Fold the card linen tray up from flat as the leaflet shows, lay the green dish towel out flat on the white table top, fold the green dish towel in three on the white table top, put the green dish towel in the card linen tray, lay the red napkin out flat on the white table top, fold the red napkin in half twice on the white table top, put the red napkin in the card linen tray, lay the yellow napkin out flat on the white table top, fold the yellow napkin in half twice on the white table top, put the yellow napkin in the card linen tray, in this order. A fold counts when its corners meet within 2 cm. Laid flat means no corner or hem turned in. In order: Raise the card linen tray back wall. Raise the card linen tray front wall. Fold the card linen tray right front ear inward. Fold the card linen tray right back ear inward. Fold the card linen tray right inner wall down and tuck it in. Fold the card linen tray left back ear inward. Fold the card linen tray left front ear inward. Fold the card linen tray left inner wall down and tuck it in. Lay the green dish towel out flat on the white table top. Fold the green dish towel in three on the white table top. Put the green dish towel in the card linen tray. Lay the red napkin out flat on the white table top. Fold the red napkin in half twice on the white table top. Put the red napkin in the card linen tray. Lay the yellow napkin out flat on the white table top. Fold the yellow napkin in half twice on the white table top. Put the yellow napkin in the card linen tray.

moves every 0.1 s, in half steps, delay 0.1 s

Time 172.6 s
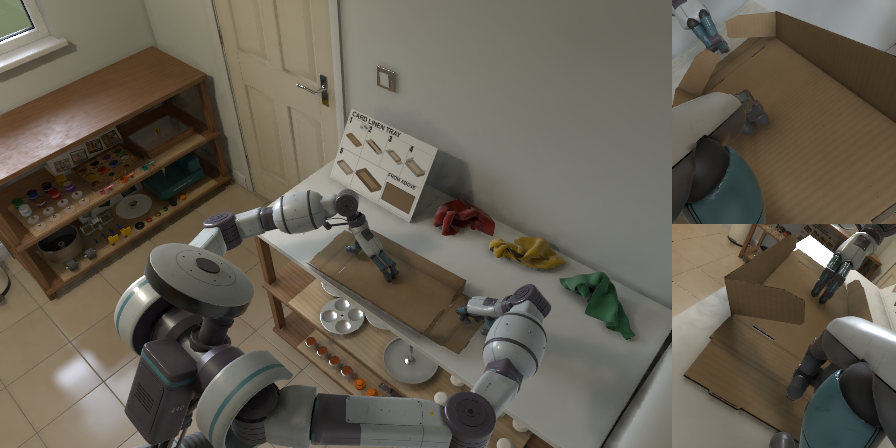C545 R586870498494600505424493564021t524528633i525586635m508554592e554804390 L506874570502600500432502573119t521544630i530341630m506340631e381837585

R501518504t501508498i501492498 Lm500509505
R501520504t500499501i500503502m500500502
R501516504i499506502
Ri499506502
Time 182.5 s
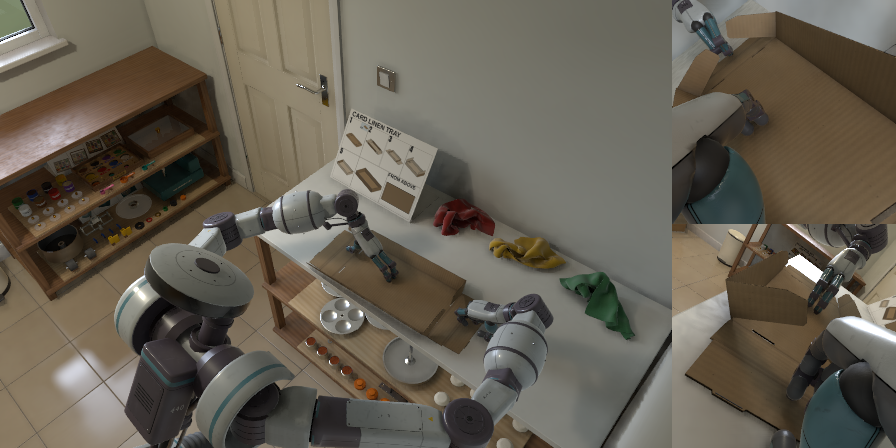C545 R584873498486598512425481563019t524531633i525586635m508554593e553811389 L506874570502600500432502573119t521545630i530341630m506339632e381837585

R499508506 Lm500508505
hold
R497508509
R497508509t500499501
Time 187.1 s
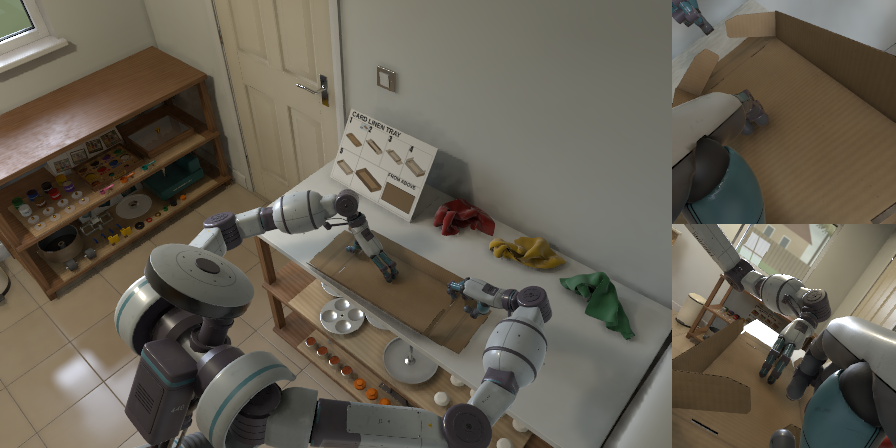C545 R574851509463588531433452557019t524531633i525586635m508554593e552816390 L506874570502600500432501573119t521544630i530341630m506340631e381837585

R533502546485502482500
R532504552483502480500
R531502556483504478500
R530502564483504478500e498464577
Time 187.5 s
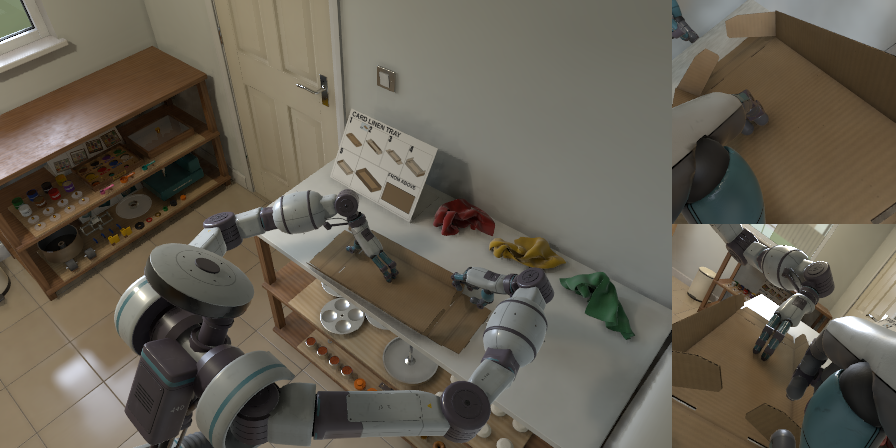C545 R581851517474594522429466562019t524531633i525586635m508554593e553811403 L506874570502600500432501573119t521545630i530341630m506340631e381837585

R527506573483504480500e493464588
R519510582483504482500e488468597 Lt500496503
R507516588483504482500 Lm499509507
R499518589485502482500
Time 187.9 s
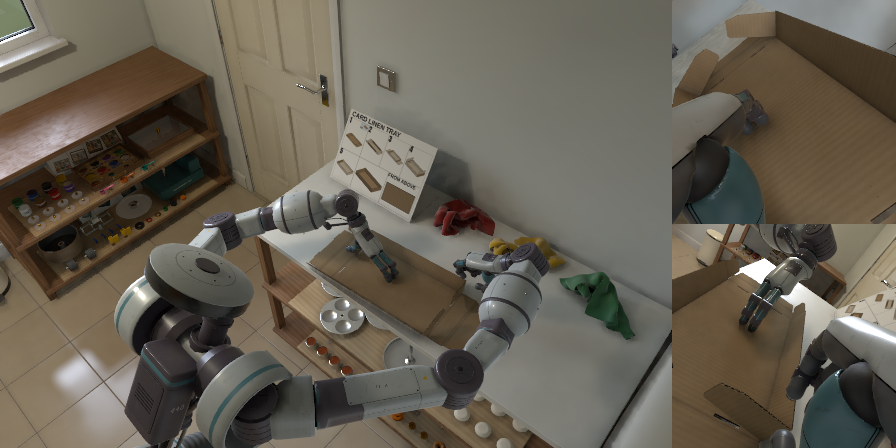C545 R586851530486598511427482567019t524531633i525586635m508554593e552804421 L506874570502600500432501573119t521545630i530341630m506339631e381837585

R492522582485502482500
R486528565490502485500
R483530547492502489500
R485536533
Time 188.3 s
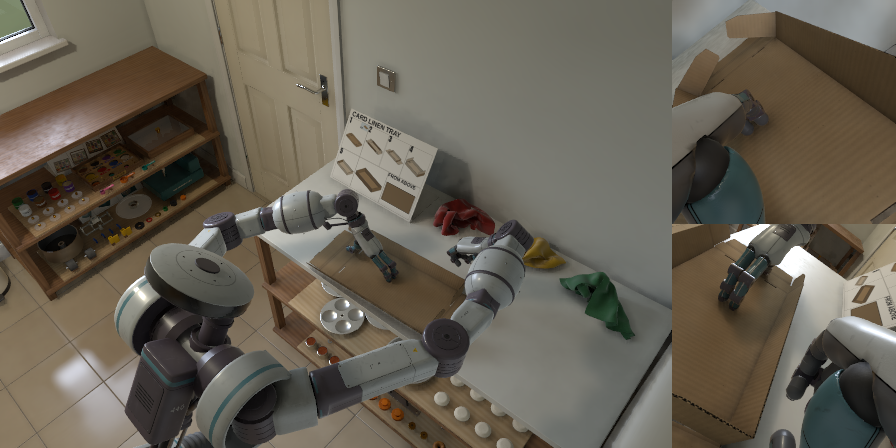C545 R585854546497600501427497568019t524531633i525586635m508554593e547801439 L506874570502600500432502573119t521544630i530341630m506339632e381837585

R484542527e494508513 Lm500509506
R487548522
R489546520
R494532513500500500500
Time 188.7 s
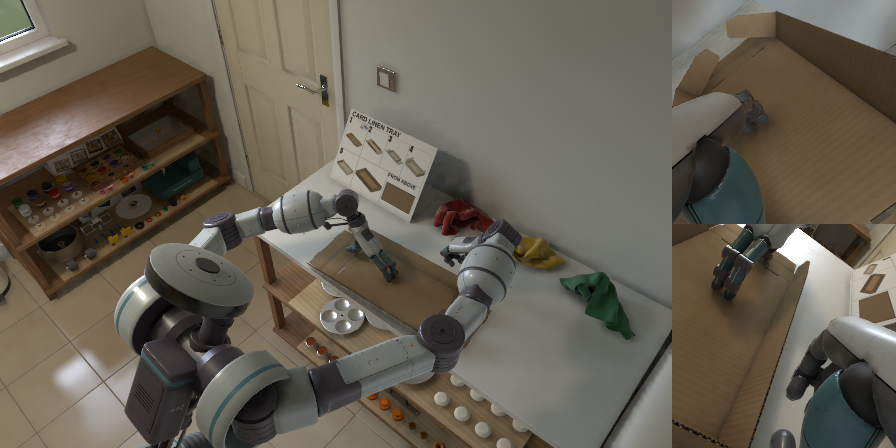C545 R581862551500600500428500569019t524531633i525586635m508554593e545803443 L506874570502600500432502573119t521545630i530341630m506340632e381837585

R499514508
hold
hold
hold
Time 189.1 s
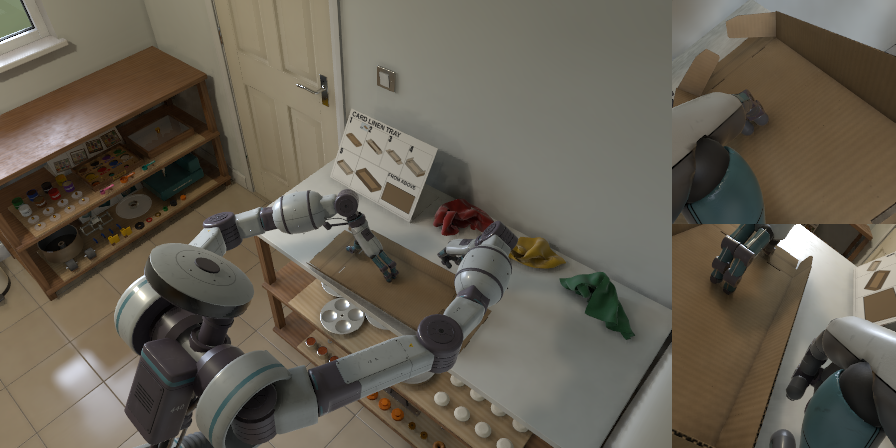C545 R580865552500600500428500569019t524531633i525586635m508554593e545805444 L506874570502600500432502573119t521545630i530341630m506340632e381837585

L498528502m499509505
L498524502
L500520502
L500518502t501496503m500509505
hold
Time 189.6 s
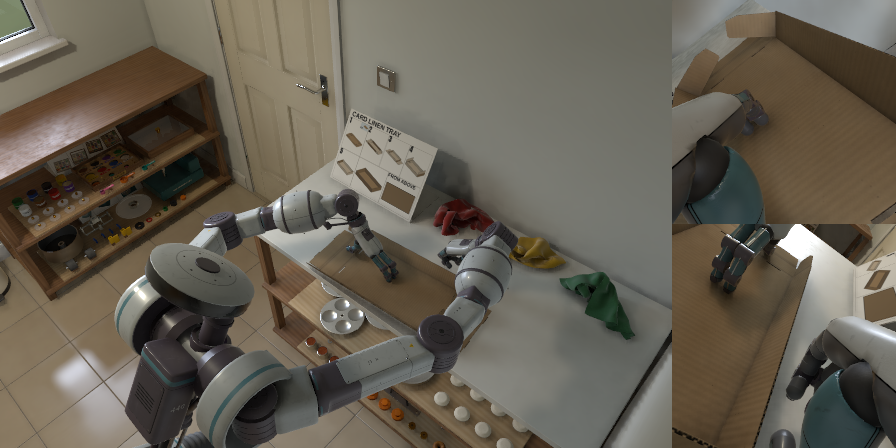C545 R580865552500600500428500569019t524531633i525586635m508554593e545805444 L506874570501600500432501573119t521544630i530341630m506340631e381837585

L498516500
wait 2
Lt500497502
Lt500498502
hold
R497502496
R491502491
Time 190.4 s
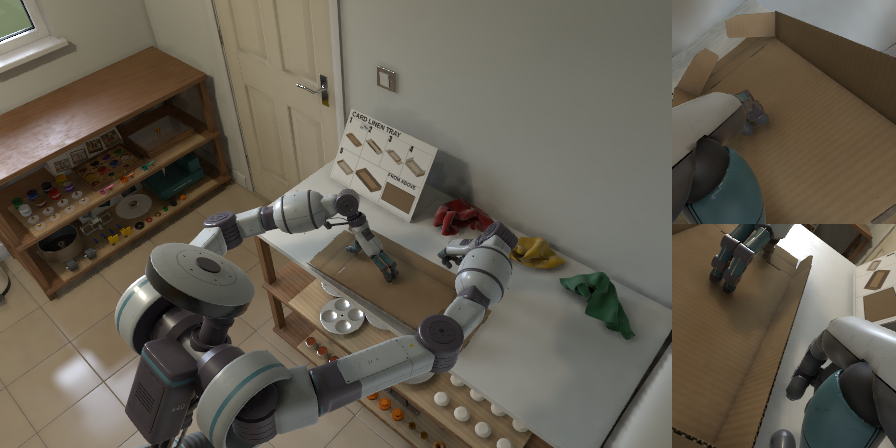C545 R580865553500600500428500569019t524531633i525586635m508554593e545805444 L506874570501600500432501573119t521544630i530341630m505340631e381837585

R488504486 Lt500498502
R483504484 L498516500
R483504484 L496518499
R481504485 L493518497t501498501
